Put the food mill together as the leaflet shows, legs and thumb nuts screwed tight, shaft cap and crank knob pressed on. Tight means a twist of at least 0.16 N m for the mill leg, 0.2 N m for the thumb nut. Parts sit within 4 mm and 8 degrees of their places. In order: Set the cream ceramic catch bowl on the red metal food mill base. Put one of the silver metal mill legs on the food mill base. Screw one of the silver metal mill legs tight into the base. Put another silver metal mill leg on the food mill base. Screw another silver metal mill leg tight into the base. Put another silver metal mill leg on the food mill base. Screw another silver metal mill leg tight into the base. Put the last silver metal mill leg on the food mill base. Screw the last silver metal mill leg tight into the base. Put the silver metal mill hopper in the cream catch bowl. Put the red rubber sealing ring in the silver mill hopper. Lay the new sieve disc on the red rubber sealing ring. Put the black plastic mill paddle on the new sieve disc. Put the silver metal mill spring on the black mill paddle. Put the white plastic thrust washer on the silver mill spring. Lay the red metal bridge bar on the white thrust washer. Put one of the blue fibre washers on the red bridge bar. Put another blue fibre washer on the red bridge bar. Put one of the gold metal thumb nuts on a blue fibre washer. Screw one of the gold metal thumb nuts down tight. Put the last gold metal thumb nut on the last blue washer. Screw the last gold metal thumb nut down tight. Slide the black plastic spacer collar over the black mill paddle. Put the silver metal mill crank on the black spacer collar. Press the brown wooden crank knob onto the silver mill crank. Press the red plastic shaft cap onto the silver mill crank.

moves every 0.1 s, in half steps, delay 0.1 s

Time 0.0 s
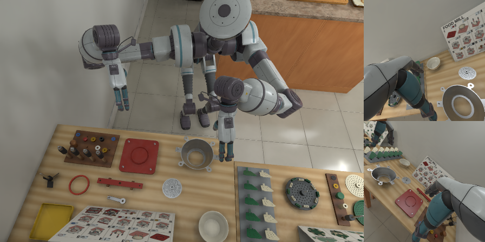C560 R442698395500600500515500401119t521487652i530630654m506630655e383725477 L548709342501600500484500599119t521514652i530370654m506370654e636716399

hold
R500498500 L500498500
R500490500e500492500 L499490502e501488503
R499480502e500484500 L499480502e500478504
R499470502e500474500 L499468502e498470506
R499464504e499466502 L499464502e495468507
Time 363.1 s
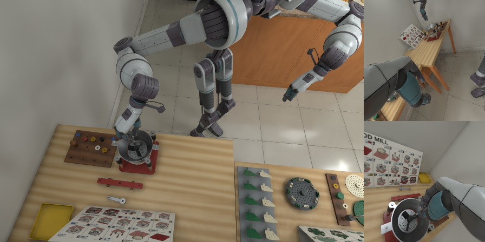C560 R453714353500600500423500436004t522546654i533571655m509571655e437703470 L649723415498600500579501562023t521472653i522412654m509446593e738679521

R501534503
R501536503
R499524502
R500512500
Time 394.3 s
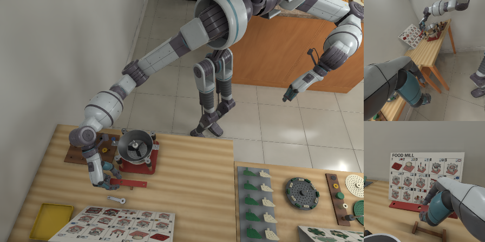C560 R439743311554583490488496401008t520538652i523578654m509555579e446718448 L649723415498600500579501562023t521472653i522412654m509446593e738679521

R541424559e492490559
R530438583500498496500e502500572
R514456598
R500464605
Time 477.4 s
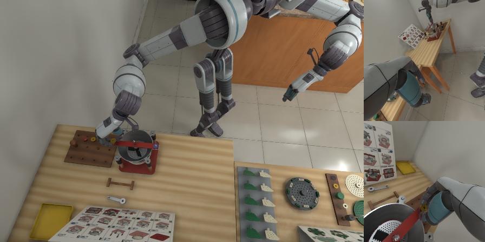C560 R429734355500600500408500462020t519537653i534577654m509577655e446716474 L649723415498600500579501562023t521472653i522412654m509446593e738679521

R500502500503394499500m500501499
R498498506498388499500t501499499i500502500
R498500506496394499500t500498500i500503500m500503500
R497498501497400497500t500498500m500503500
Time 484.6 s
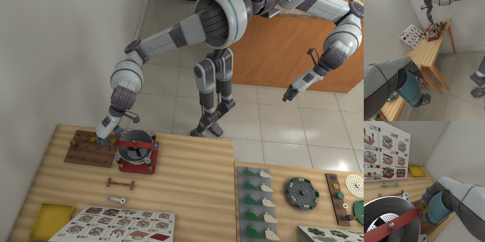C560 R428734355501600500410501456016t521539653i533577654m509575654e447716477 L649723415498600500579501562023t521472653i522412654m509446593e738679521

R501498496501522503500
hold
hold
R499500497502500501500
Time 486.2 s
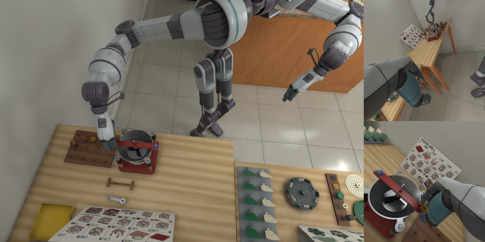C560 R428734355499600501526501404024t520535653i533580654m509580654e436692488 L649723415498600500579501562023t521472653i522412654m509446593e738679521

R499500497499438497500t501504500i500498500m500496500e488504454
R499498497i500498500e502524468
R500500500503522499500t501504500i500498500e521544502
R501500503503564499500t500498500i500497501
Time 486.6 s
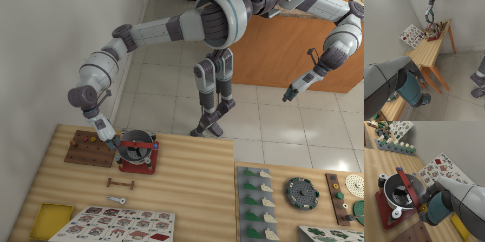C560 R427734355500600500546501411019t521537653i533579654m509576654e436696483 L649723415498600500579501562023t521472653i522412654m509446593e738679521

R503500503500590500500t501504499i499500500m500499499e532530551
R506500502499594502500t502509498i499498499m500496498
R504500500497596501500t502514496i499496498m500494497e531540520
R503500497497596501500i500495498m500494498
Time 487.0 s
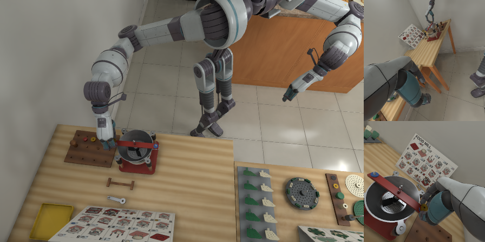C560 R428734356500600501486501401017t521540652i533578654m509576654e442702491 L649723415498600500579501562023t521472653i522412654m509446593e738679521

R503500497499600502500t501511497i500495499m500493498e532564474
R503498497499600502500
R502498494499600502500
R502500494501596503500e500532423
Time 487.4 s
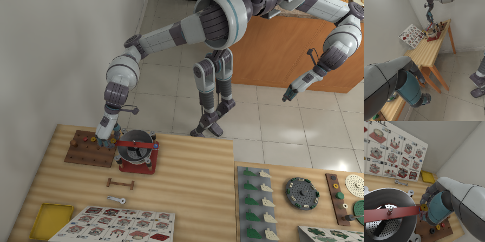C560 R428734355501600500426501433016t521539652i534577654m509575654e448715483 L649723415498600500579501562023t521472653i522412654m509446593e738679521

R502500494501584503500t501508498i499498499m500496498e489512423
R501498496503552503500t501502500i500499500m500499500
R501500496503508503500t501500500i500501500m500501500
R501500498504446501500t501500500i500502500
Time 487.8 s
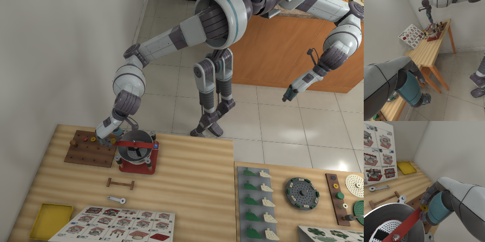C560 R429734355500600500407500464018t519538653i534577654m509576654e447717474 L649724415498600500579501562023t521472653i522412654m509446593e738679521

R500500500502402501500t501500500i500502500m500501500e486446591
R499500504500388500500t501500499i500502500m500501499
R499498504498392499500t501499499i500502500m500502499
R497500501497398497500i500501500
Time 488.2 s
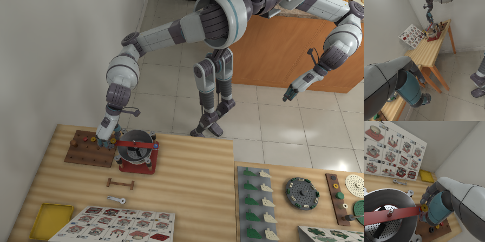C560 R428734356499600502451501413021t521537652i534579654m509579654e443705489 L649723415498600500579501562023t521472653i522412654m509446593e738679521

R498498499497404497500m500501500
R498500499497408497500e475450499
R498498499499408497500
R496500499499408497500t500499501i500501501m500502501
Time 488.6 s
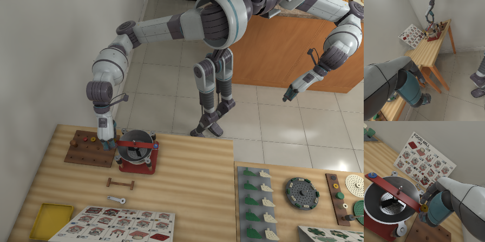C560 R428734355499600501514501401023t521536652i534580654m509579654e438693490 L650723415498600500579501562023t521472653i522412654m509446593e738679521

R496500499499414497500i500500501m500499501e477486448
R499500497499444497500t500502501i500496500m500496500e491508458
R501498498501482498500t500503501i500495500m500496500e507530477
R502500501503532499500t500504500e522542509
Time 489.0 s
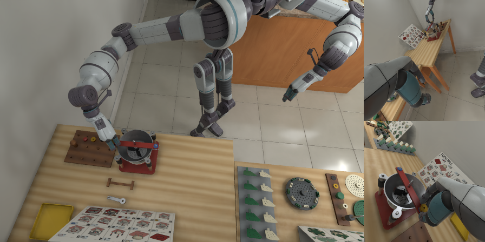C560 R428734355499600500551500414020t521536653i534578655m509577654e436694483 L649723415498600500579501562023t521472653i522412654m509446593e738679521

R501500503503572499500i500499499
R503500503500592500500t501508498i499497499m500497499e531530546
R504500501497594501500t503512497i499495498m500495498
R504500500497594501500t503512496i499494498m500494497
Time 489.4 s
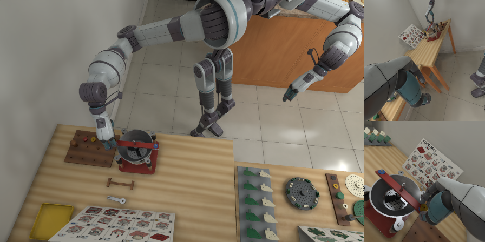C560 R428734356500600501499501400018t520539653i534578655m509576654e441701490 L649723415498600500579501562023t521472653i522412654m509446593e738679521

R505500498499598502500t503513497i499491498m499492497e528552494
R503500497499600502500i499492498
R504498495499602502500m499494498
R504500495501598503500m500495498
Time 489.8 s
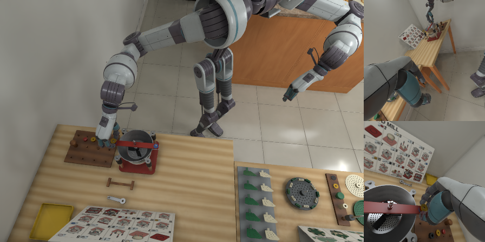C560 R428734356501600500436501423016t520538653i534576654m508574654e447712486 L649723415498600500579501562023t521472653i522412654m509446593e738678521

R504500495501594503500t504511497i499494498m500497499e496526421
R502500494501578503500t502506498i499497499m500498499
R502500494501546503500t501501500i500499500m500499500
R502498494502496501500t501500500i500501500m500501500e492490499
